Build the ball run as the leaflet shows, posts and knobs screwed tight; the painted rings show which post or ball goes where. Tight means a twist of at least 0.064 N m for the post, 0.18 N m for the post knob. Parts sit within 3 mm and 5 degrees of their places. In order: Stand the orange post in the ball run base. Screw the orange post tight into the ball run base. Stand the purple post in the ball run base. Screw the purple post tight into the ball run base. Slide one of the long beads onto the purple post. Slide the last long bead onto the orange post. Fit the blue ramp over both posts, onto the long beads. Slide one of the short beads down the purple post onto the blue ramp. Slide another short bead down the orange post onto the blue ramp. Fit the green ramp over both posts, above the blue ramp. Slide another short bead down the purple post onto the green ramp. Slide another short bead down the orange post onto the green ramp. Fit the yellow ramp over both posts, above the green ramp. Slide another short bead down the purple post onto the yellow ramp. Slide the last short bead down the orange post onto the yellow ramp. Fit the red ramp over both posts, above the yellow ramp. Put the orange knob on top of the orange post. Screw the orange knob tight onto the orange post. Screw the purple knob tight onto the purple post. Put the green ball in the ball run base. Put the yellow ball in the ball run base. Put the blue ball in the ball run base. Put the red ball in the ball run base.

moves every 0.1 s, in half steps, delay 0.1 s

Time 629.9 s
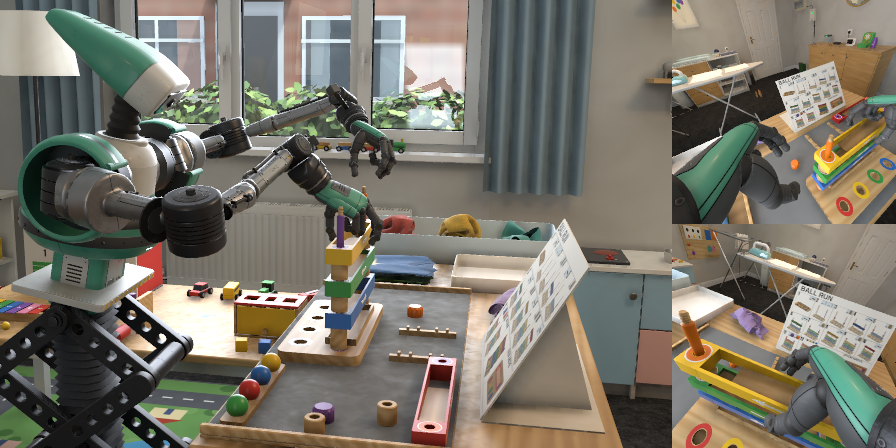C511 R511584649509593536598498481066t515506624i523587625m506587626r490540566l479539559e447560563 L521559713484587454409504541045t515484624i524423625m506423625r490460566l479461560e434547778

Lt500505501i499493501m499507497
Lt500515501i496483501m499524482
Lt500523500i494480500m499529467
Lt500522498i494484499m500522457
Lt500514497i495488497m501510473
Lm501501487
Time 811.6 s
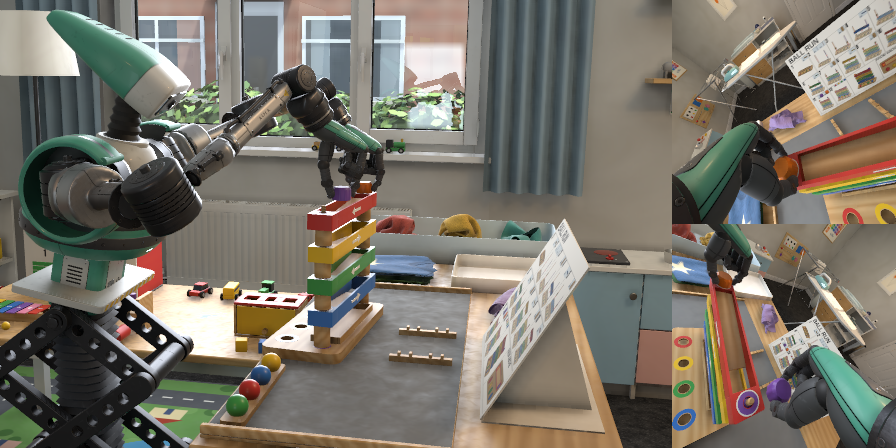C511 R504556616500600500590500544016t515525624i515566625m507545563r490543556l478542551e437549551 L518563685500600501400500507016t516475624i515433625m506456570r490458562l479459555e452532762

Lt496483496i504516495
Lt496482496i504516495
Lt495481496i504517495
Lt495480496i504517495
Lt494479496i503517495
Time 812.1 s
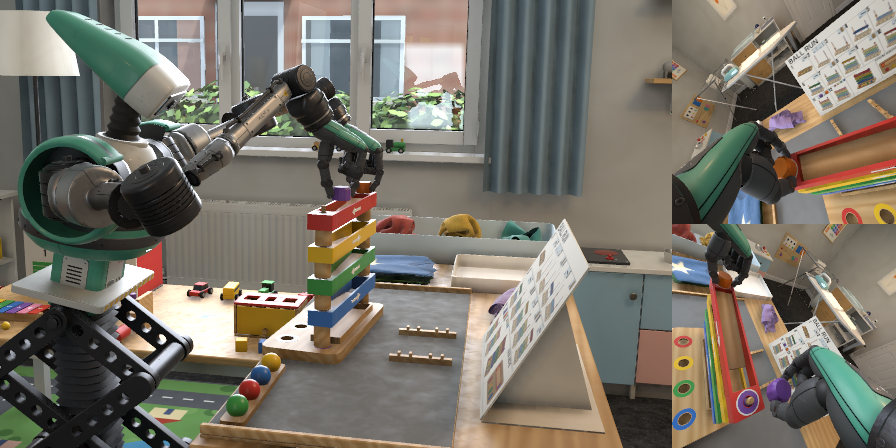C511 R504555616500600500590500544016t515525624i515566625m507545563r490543556l478542551e437549551 L517563684500600500400500507014t513474624i521435625m506456570r490458562l479459555e452532762

Lt495479496i501516495
Li499513496
Lt488500499i506495502
Lt487507500i508488503
Lt489508500i509487503
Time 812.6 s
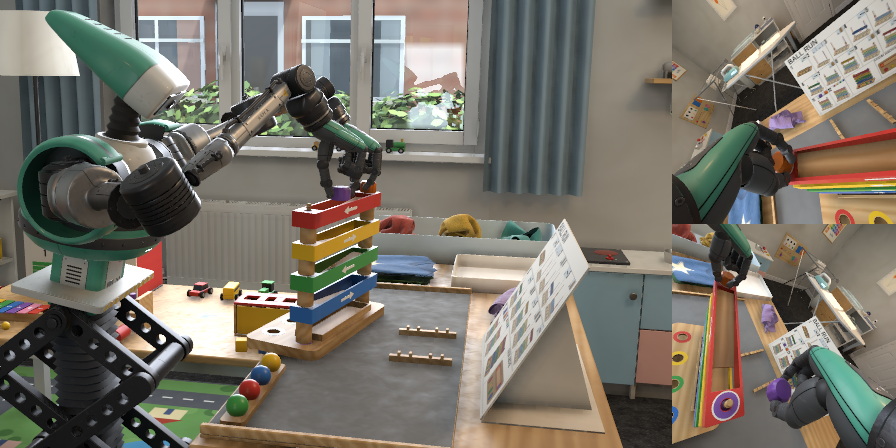C511 R504555616500600500590500544016t515525624i515566625m507545563r490543556l478542551e437549551 L517563684500600501400500507004t503469625i528444624m506456570r490458562l479459555e452532761

Lt498503499i501491501
Lt508504499i492492500
Lt517506500i484492500
Lt518504500i483495500
Lt512498499i490501499
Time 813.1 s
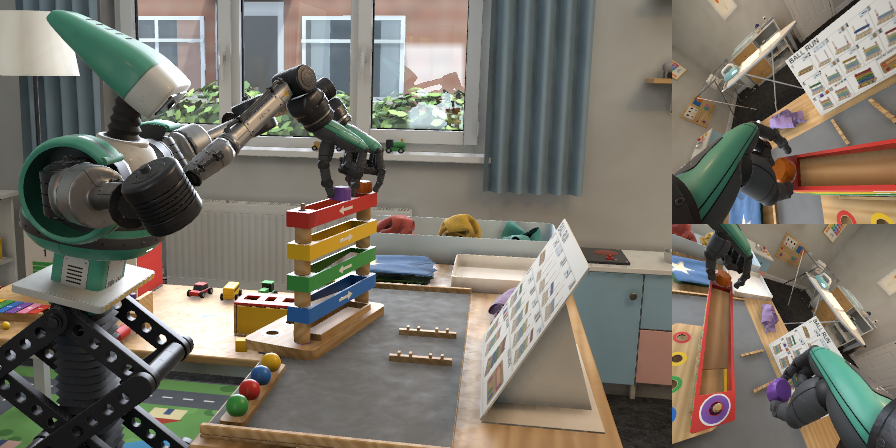C511 R504556616500600500590500544016t515525624i515566625m507545563r490543556l478542551e437549551 L518563685500600500400500507024t509480625i521427626m506456570r490458562l479459555e452532762

Lt505489498i497511498
Lt502482496i502519496
Lt497483496i503518496
L503504502t496487497
Lt495488497
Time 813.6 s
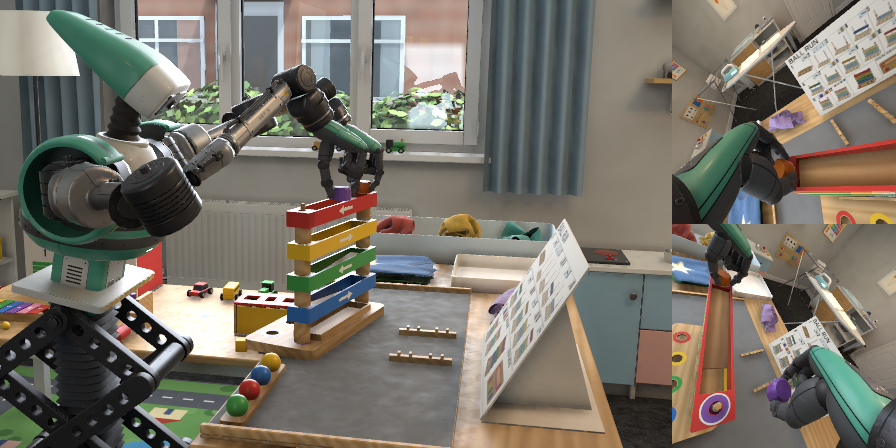C511 R504556616500600500590500544016t515525624i515566625m507545563r490543556l478542551e437549551 L518563684500600500400500507010t517471623i517437624m506456570r490458562l479459555e452532762

Lt495487496i503511496
Lt494486496i504512496
Lt494485497i504511497
Lt494485497i503507498
Lt494485498i503506499
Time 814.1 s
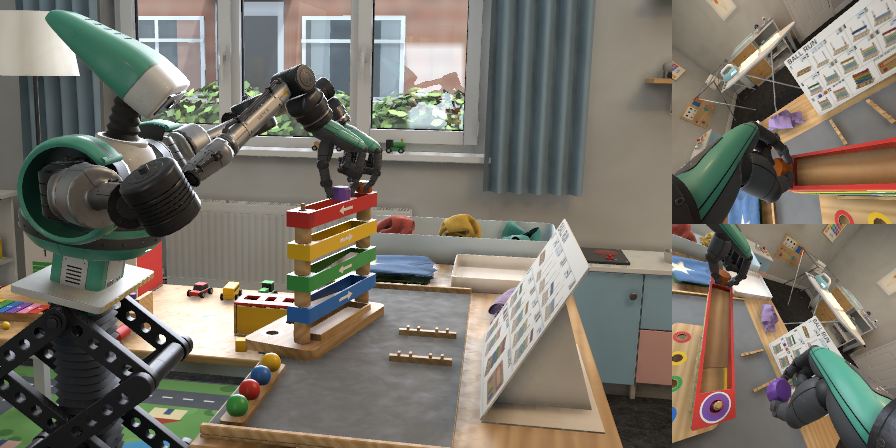C511 R504555616500600500590500544016t515525624i515566625m507545563r490543556l478542551e437549551 L517563684500600500400500507000t513467623i523447621m506456570r490458562l479459555e452532761

Lt494485498i502505499
Lt485505500i508488504
Lt484508500i509485505
Lt485508499i509486503
Lt491505499i503492501
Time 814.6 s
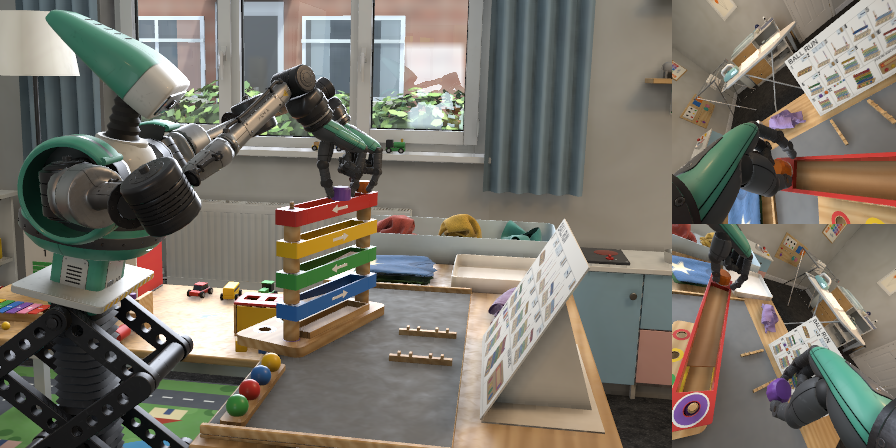C511 R504556616500600500590500544016t515525624i515566625m507545563r490543556l478542551e437549551 L517563684500600500400500507010t504472626i532438625m506456570r490458562l479459555e452532762

Rt502509498i500492498 Lt502504499i495492500
Lt512505499i486492500
Lt517505499i482494500
Lt514501499i487499500
Lt508493499i495507499
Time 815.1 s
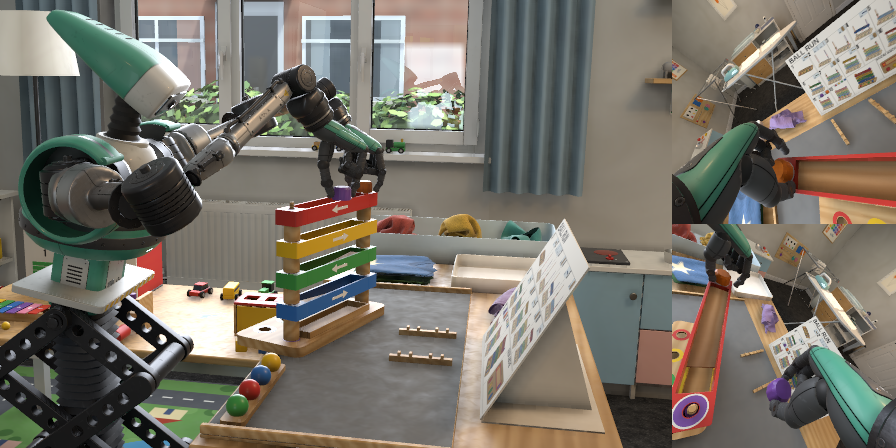C511 R504556616500600500590500544016t516525624i515567625m507545563r490543556l478542551e437549551 L518563685500600501400500507024t512480624i518427625m506456570r490458562l479459555e452532762

Lt503484497i501516497
Lt501481496i502519496
Lt496487497i502514496
hold
Lt495490497i503510496
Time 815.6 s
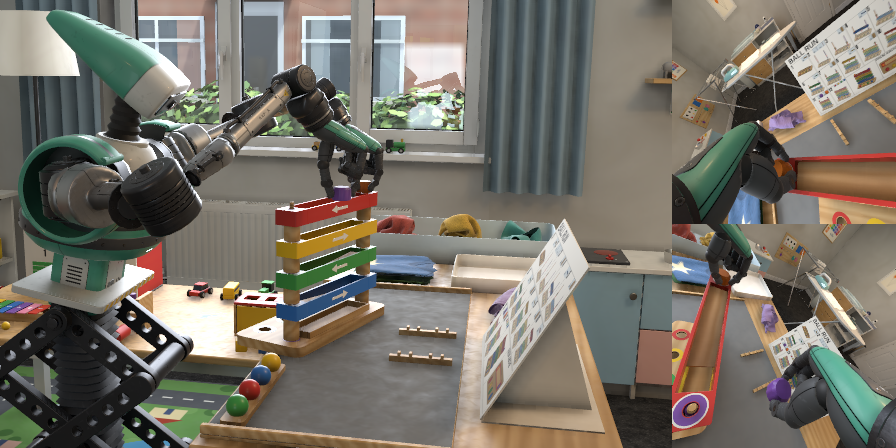C511 R504556616500600500590500544016t516525624i515567625m507545563r490543556l478542551e437549551 L518563684500600500400500507006t516469623i516440623m506456570r490458562l479459555e452532762

Lt495489497i503507497
Rt499509498i501492498 Lt495488497i504505498
Lt494488498i504504500
Lt494487498i504503500
Lt493487498i502503500
